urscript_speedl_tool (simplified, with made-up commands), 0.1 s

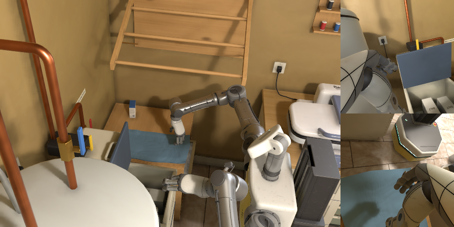R 84 1493 1638, -30 89 33, 50 44 -74, 64, tips 12 10 134, 25 91 136, 7 91 136, -11 92 132. L 80 1040 872, -27 85 45, 95 31 -3, 104, tips 9 10 133, 25 -112 135, 6 -113 135, -11 -113 131. Camera 1595, 2 63 78, 100 -4 0

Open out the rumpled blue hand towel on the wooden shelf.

right: speedl(in_tool([0.057, 0.061, 0.013, 0.27, -0.35, -0.59]), a=5)
right: rq_move(97)
right: set_thumb([0.000, 0.000, 0.000])
right: set_index([0.000, 0.000, 0.000])
right: set_middle([0.000, 0.000, 0.000])
right: set_ring([0.000, 0.000, 0.000])
left: speedl(in_tool([0.000, 0.000, 0.000, 0.00, 0.00, 0.00]), a=5)
left: rq_move(0)
left: set_thumb([0.000, 0.000, 0.000])
left: set_index([0.000, 0.000, 0.000])
left: set_middle([0.000, 0.000, 0.000])
left: set_ring([0.000, 0.000, 0.000])
